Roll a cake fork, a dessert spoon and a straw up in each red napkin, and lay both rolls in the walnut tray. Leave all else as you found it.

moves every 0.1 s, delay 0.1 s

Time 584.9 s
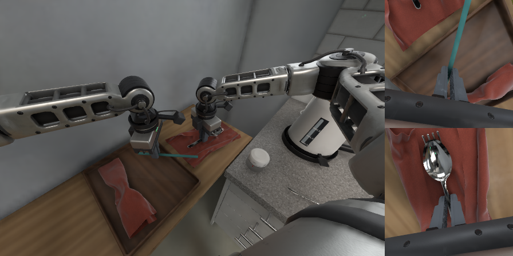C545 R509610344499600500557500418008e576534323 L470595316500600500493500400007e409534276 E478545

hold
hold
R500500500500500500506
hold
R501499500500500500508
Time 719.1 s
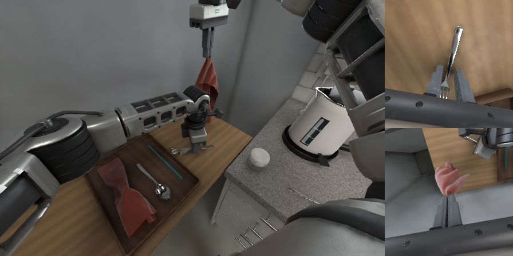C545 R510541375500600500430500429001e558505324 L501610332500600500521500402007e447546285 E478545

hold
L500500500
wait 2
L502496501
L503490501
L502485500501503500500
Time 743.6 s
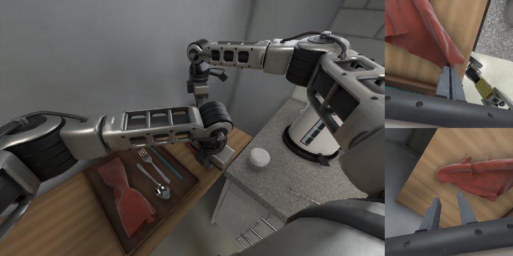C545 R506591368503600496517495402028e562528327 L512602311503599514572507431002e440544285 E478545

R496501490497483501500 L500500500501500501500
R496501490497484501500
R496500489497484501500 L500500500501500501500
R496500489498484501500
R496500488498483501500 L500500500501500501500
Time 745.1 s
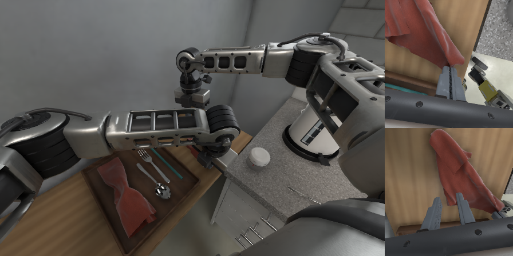C545 R500593349507599486588487455028e561529327 L512602311499598518571514431002e442543285 E478545

R499501497
hold
hold
hold
R501500502 L500497500
R503499504500501501500 L500492500
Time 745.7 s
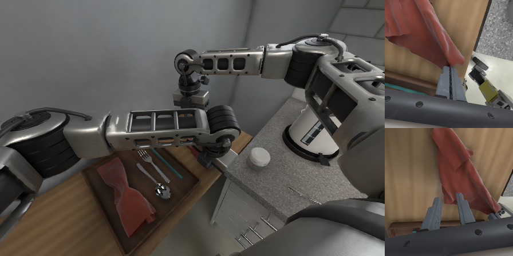C545 R499593348508599485590487459028e561529328 L512602311499598518571514431002e442543285 E478545

R504498507501501501500 L499486501499500500500
R505498510501501501500 L499482501498501499500
R506498512501501501500 L498479502
R507497512501502501500 L497477503499500499500
R508497512501502501500 L496477503498500499500
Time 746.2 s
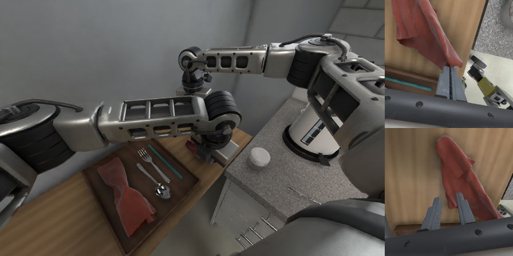C545 R502592353506599487590489457028e563529327 L511593311500599517571512430002e440538286 E478545

R508497512502502501503 L495478504498500499500
R508497513 L495479505498500498500
R509497513501502501496 L494480505
R509497513501502501500 L493480506499500498500
R508498513501502501500 L493480508498500498500
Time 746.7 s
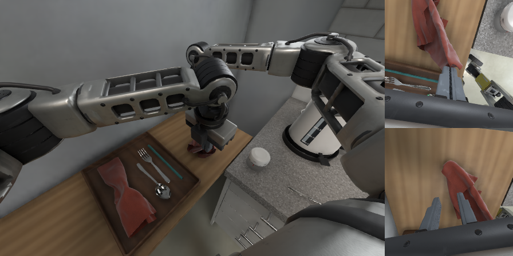C545 R507591360503599488588492453027e565528327 L508581314503599514571507430002e437533286 E478545

R508499513 L491480510498500498500
R508499512502502501500 L490480510498500498500
R508498511502502501500 L490480510498500498500
R508498512502502501503 L489481511
R508498512501502501500 L489483511499500499500
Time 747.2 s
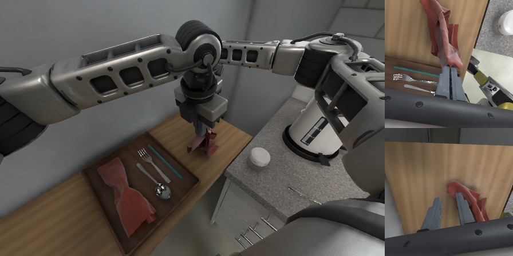C545 R511590366501600491587494450028e566528326 L503570319507599510571502430002e434528285 E478545

R509498511501502501495 L488484512499500499500
R509498512502502501500 L488484512
R509498513502502501500 L488484512
R509499512501503501500 L487484514
R509499511501503501500 L486485515
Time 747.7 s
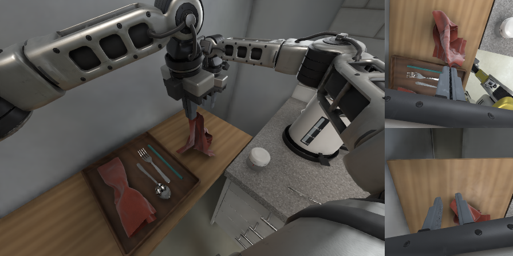C545 R516588373499600494585498447025e568529326 L496561326508599509571500430002e432524285 E478545

R509500510501502501500 L487487513
R508500509501502501500 L489489511
R506500507501501501500 L492492509
R504500506 L495495506
L497497503
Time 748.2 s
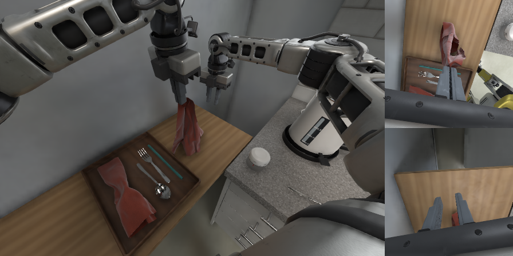C545 R520588378497600495583500444025e568529326 L490555332508599509571500430002e431520284 E478545

L499499501
hold
hold
hold
hold
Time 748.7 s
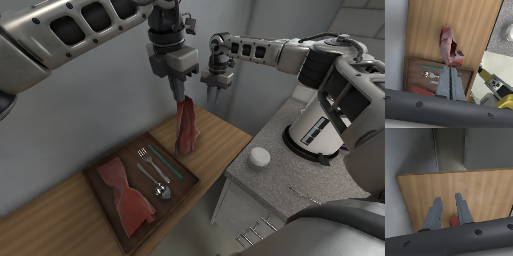C545 R520588379497600495583500444025e568529326 L490554332508599509571501430002e431520284 E478545

hold
hold
hold
hold
hold
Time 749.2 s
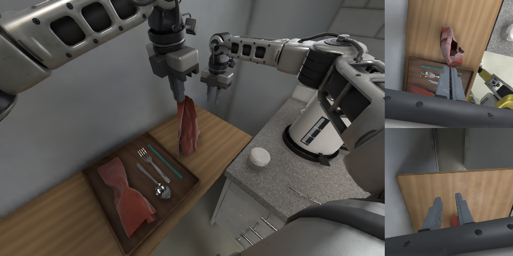C545 R520588378497600495583500444025e568529326 L490554332508599509571501430002e431520284 E478545

hold
hold
hold
hold
hold
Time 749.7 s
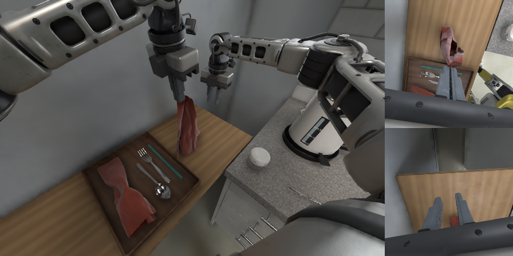C545 R520588379497600495583500444025e568529326 L490554332508599509571501430002e431520284 E478545

hold
hold
hold
hold
hold
hold
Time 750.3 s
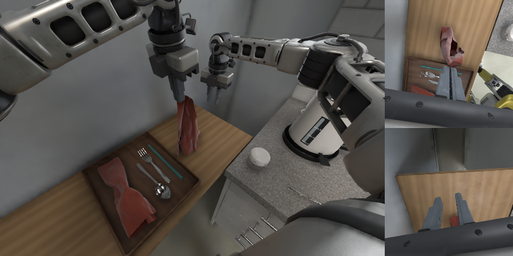C545 R520588379497600495583500444025e568529326 L490554332508599509571501430002e431520284 E478545

hold
hold
L503500502
L507501504500500499500
L512502506501500499500
L515504508501500498500
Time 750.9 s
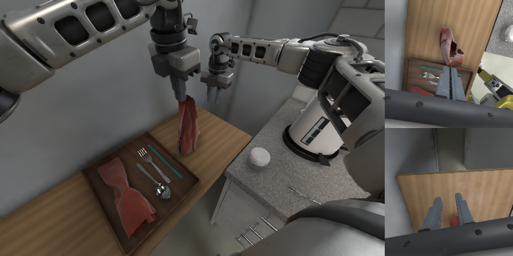C545 R520588379497600495583500444025e568529326 L492554333509599509571500430002e434520285 E478545

L516504507502500498500
L517504505502500498500
L517507502
L516511499
L517513496501500499500
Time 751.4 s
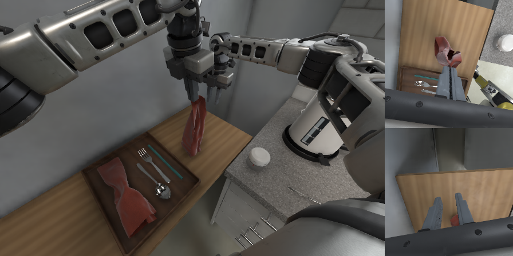C545 R520588379497600495583500444025e568529326 L501558336511599511571500430002e441522286 E478545

L517515494
L516516492
L514515491
L513515491
L512514490
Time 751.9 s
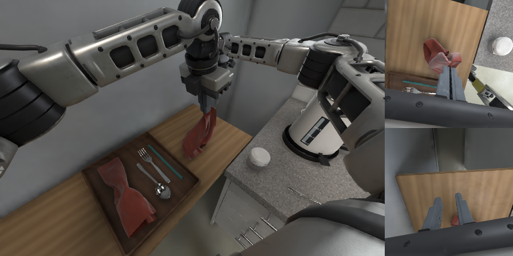C545 R520588379497600495583500444025e568529326 L510566332512599512571500430002e444526286 E478545

L510513490
L510514490
L510514489
L511513488
L511513488
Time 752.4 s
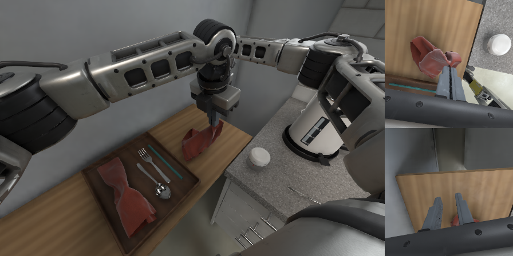C545 R520588378497600495583500444025e568529326 L515573326512599512571500430002e446530286 E478545

L511514488
L510514488
L510514488
L510513489e504510499
L510512490e505510499
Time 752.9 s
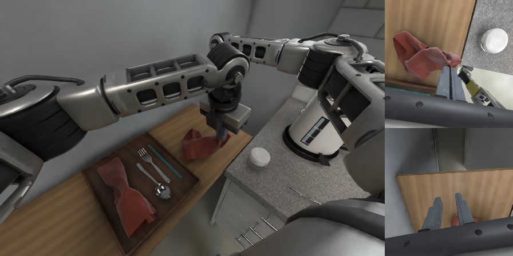C545 R520588378497600495583500444025e568529326 L521581320512599512571500430002e448534286 E478545

L508510492
L506507495
L503504498
hold
hold
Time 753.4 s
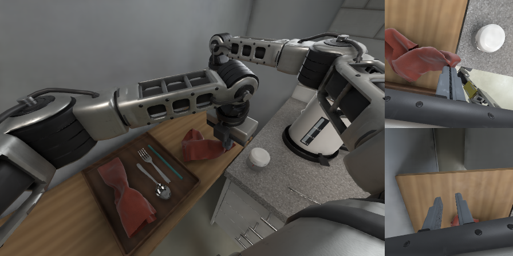C545 R520589378497600495583500444025e568529326 L525585317512599512571500430002e450537286 E478545

hold
L501501502501500498500
L503502504503500497500
L506505507505500496500
L509507510506499494500
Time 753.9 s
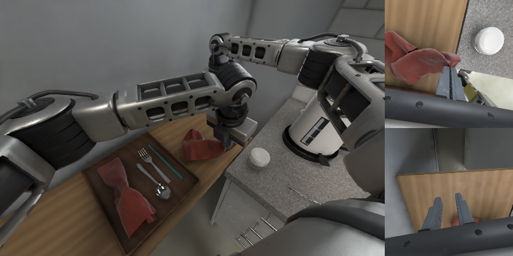C545 R520589379497600495583500444025e568529326 L526586319516597516571500430002e449538286 E478545

L510508513507499492500
L511509514508500492500
L511509513508500493500
L510510512506500494500
L510511512505500495500
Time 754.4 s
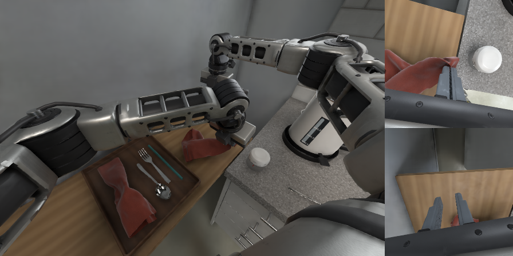C545 R520589379497600495583500444025e568529326 L532592326528592528572499430002e448543286 E478545

L510511512504500496500
L509511511504500496500
L507511511504500496500
L506511511504500496500
L506512512504500497500
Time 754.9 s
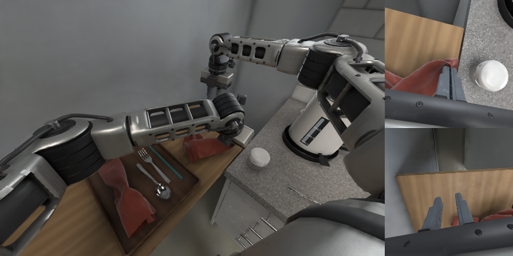C545 R520589379497600495583500444025e568529326 L536598332535587535572499430002e450547285 E478545

L506513511504500497500
L507513510504500496500
L505512509504500496500
L504511508503500497500
L503509506502500498500
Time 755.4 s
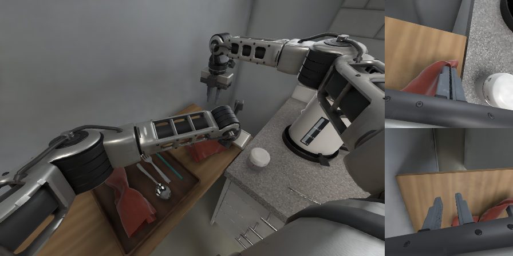C545 R520589379497600495583500444025e568529326 L539604337540582541571499430002e453552283 E478545

L502507504502500498500
hold
hold
hold
L500500500500500500515
L500500500500500500508
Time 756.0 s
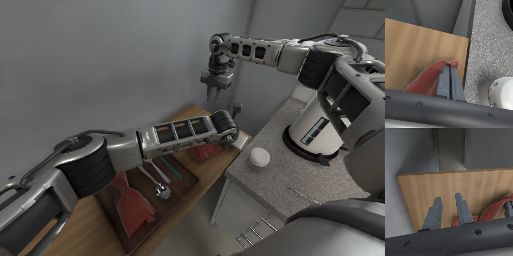C545 R520589379497600495583500444025e568529326 L540606338542581542571499430002e453553283 E478545

hold
hold
L500500500500500500513
hold
hold
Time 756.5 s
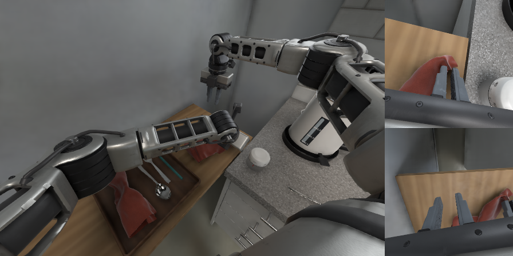C545 R520589379497600495583500444025e568529326 L540606339542580542571500430022e453553283 E478545

hold
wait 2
R502500499501502500500 L499496499499500501500
R504500497501503500500 L497492497499500501504
R507500493500503500500 L495486496498500502500
R509501490499503501500 L491483495497500503500
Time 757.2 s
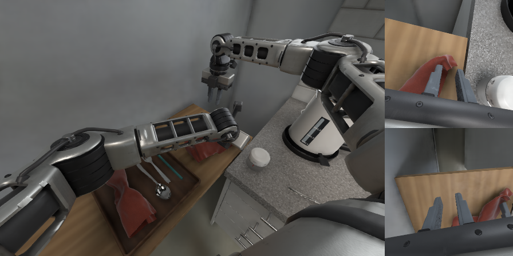C545 R522589377497600496581500441025e571529325 L538603338540582541572500430026e452551283 E478545

R512501487499503501500 L489484492496500504500
R514501485499503501500 L486487490496500505500
R515501484498503501500 L483490488495500506500
R514502485498503501500 L481492487493500506503
R514503485499503501500 L478494487493500507500
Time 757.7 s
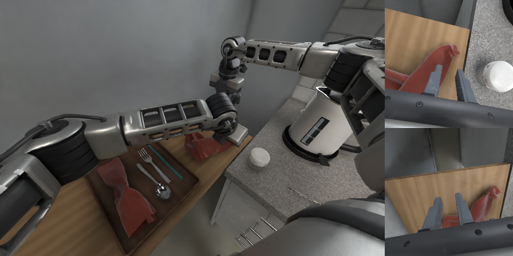C545 R529590369494600494577501437025e582529321 L530596332532589533572500430027e446546285 E478545

R513503484499503501500 L477495487493500507497
R513504483 L476497487493500507500
R512504483499502500500e516498489 L476498487493500506500
R511504483499502500500 L476500489494500506500
R509504484500502500500 L476502491494500506500
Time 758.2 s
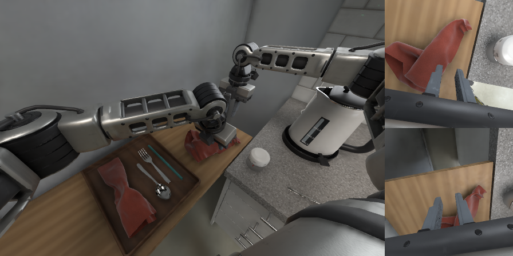C545 R536592360493600493574501433025e592529315 L517595325521595522572500430024e439542285 E478545

R509504483500502500500 L476505493494500506500
R509504482499502500500 L476507494494500506503
R508504483499502500500 L477508493495500505500
R506504484499502500500 L479508494495500504495
R504504488 L484507496496500503500
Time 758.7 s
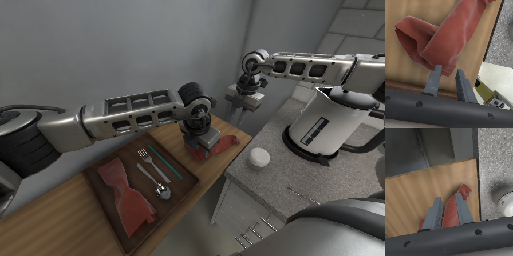C545 R540594351493600493572500430025e599530309 L505598321512599512571500430025e432542284 E478545

R503503492500501500500 L489506498498500503500
hold
R501500499
L500500500
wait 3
R500501498500499500503 L499501500
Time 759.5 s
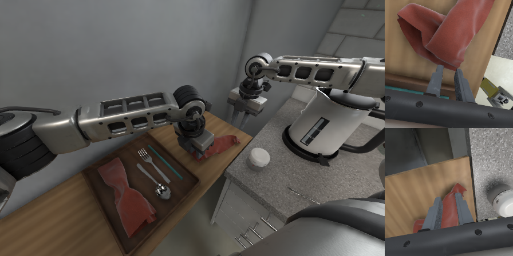C545 R541595349493599493571500430025e601531308 L502600320509599510571500430022e431542284 E478545

R501502495500498500500 L499502499499500500500
R502504492500497500496 L500504499
R502505490501495500495 L501505499
R502506489501494499500 L501506498
R503508489500494499500 L501507498
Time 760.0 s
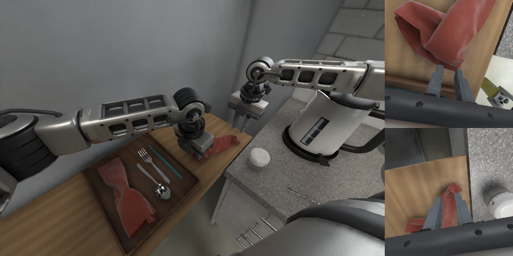C545 R542597344494600494576501435023e603531306 L502602320509599509571500430022e431544284 E478545

R502510490500494499500 L500507498499500501500
R502510491501494499500 L500506498
R502510493501494499503 L501506498
R502510493501494499500 L501507499
R501512494501495500500 L501507500
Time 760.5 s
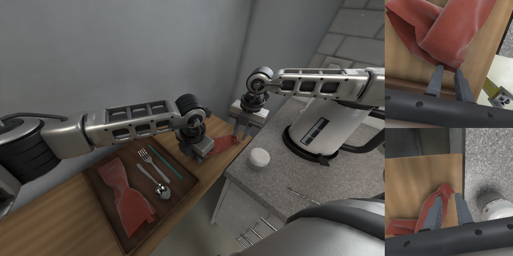C545 R543602340496600494583500444026e604533304 L502606319508599508571500430022e432545284 E478545

R501513496501496500496 L501507499
R500513497 L501506499
R499511498500499499500 L501506499
R500508500 L500505499
R500506501 L500503500
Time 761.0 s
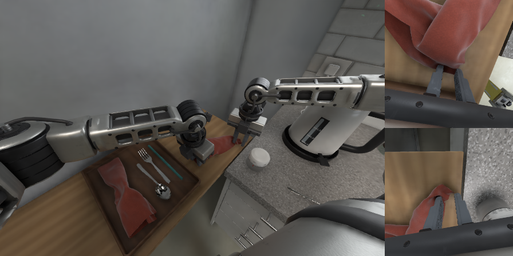C545 R543608338497600495585500448022e604534305 L502609318508599508571500430022e433547283 E478545

L500501500
R500501500
hold
hold
R499500500500500500495
R499500501500500500489
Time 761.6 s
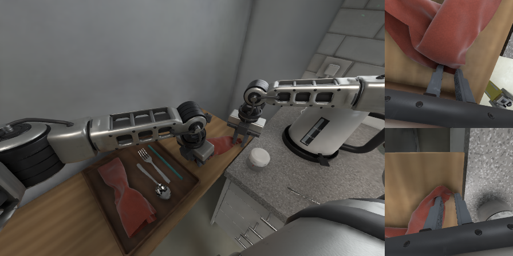C545 R543609338497600495585500448020e603534305 L502609318508599508571500430022e433547283 E478545

R499500501
R499500501500500500495
R499500501
R499499502
hold
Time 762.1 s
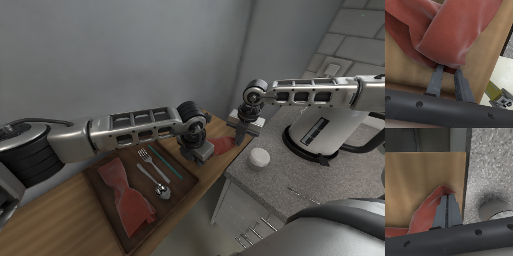C545 R542609339497600495585500448002e603534305 L502609318508599508571500430022e433547283 E478545

R499500501
hold
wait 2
L500501500
L501502501
L501503502
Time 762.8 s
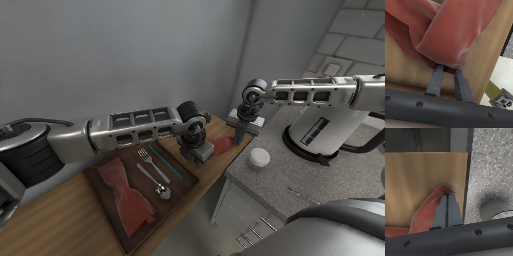C545 R542609339497600495585500448002e603534306 L502609318508599508571500430022e433547283 E478545

L501503502
L500503502
L500503501
L500504501500500500496
hold
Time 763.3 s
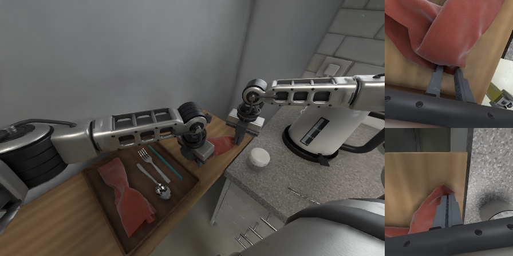C545 R542609339497600495585500448002e603534306 L503610319509599508571500430021e434548284 E478545

L499503500
hold
R500500501 L499503501500500500497
hold
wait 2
L499503501500500500497
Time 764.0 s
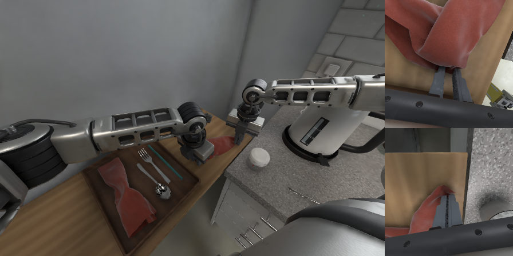C545 R542609339497600495585500448002e603534306 L503610320509599509571500430016e433548283 E478545

hold
hold
hold
L498503501499500500497
hold
hold
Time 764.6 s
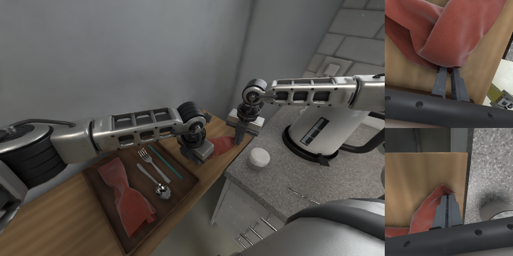C545 R542609339497600495585500448002e603534306 L502610320509599508571499430010e433548283 E478545

hold
L498504501500499500497
hold
L498503501500500501503
hold
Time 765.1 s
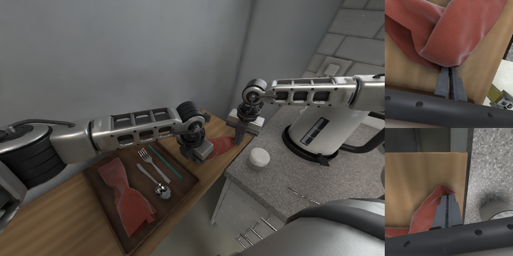C545 R542609340497600495585500448002e603534306 L502610320509599509572500430006e433548283 E478545

L498504501500500500497
hold
L498503501
L498503501499500501504
hold
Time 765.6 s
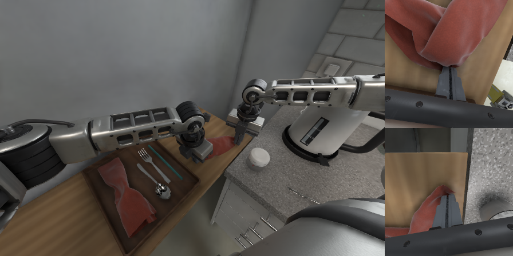C545 R542609339497600495585500448002e603534306 L502610321509599508572499430003e433548283 E478545

hold
L498504501
hold
L498503501
hold
hold
hold
hold
hold
L499504500
hold
hold
L499503500
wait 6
L499504500
hold
hold
L499503500
hold
hold
hold
hold
hold
L499504500
hold
hold
L499503500
hold
hold
hold
hold
hold
L499504500
hold
hold
L499503500
hold
hold
hold
hold
hold
L499504500
hold
hold
L499503500
hold
hold
R500498501 L498501500
R499495501500501501500 L498499499
R499492503500503501500 L499494498
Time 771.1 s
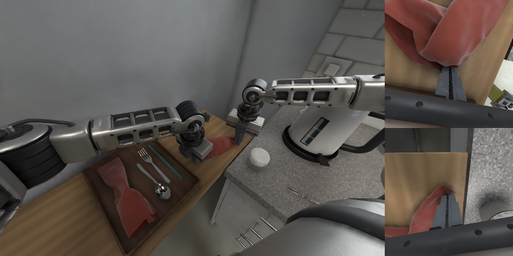C545 R542609340497600495585500448002e603534306 L501610321509599508572500430003e433547283 E478545

R499490504500504500500 L500489497500500500495
R498487505500505500500 L501487496
R497486507500505500500 L501486495
R497487508500504500495e497494504 L500485495
R497488508500504500500e496493505 L500485494
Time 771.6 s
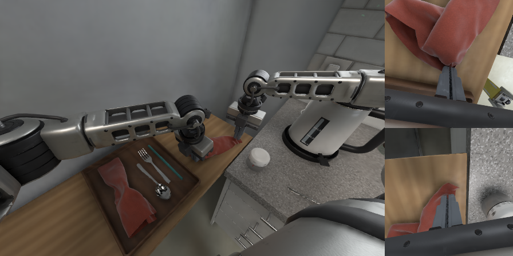C545 R541602342496600496581500441002e602532306 L502604318509599508571500430002e431544284 E478545

R498488510500504500500 L500487494
R499489509500504500500 L500488494
R499492507 L499491496
R499495505500501500500 L499495497
R500498503500501500500
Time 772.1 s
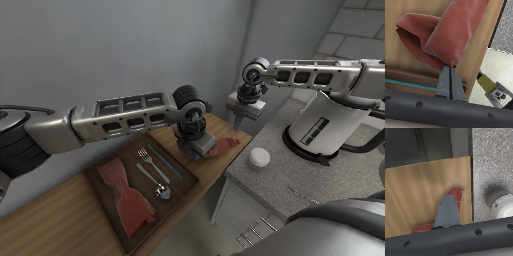C545 R540597347496600496577501436000e600530308 L501597316508599508572500430002e430541284 E478545

hold
hold
hold
R500502498500501499514 L500500500
R499504496500503499510 L499500500501500499500
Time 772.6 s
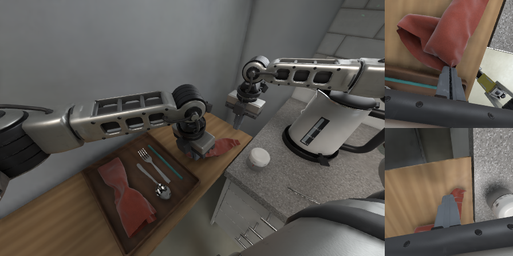C545 R540596347496600496576500435003e600530308 L501597315508599508572500430002e430541284 E478545

R498506493500505500500 L499499499502500499500
R498508492500507500507 L499499499502500498500
R498511491500509500500 L499500499502500498500
R498512489500509500510 L499501499502500498500
R498513489500509500500 L499500498502500498500
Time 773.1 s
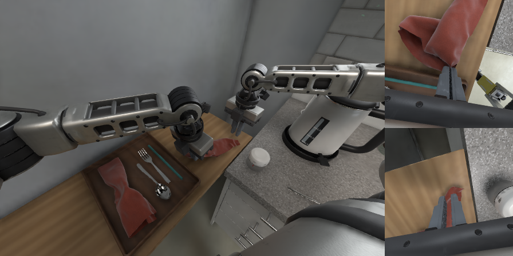C545 R539601342496600496566500425010e601532307 L501597315512599512572500430002e427542283 E478545

R499514490500508500500 L500500498503500498500
R499514493500506500500 L500500499503500498500
R499513496500504500500 L500500499502500498500
R499509499500502500500 L500500500501500498500
R500506500
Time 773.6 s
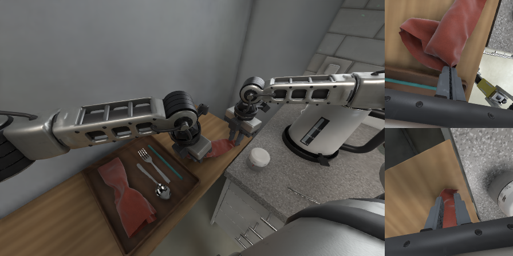C545 R539608339496600497558500419020e601534307 L501597314515597516572500430002e424542282 E478545

L499500500
R500501500
hold
hold
R500501500
R500502500
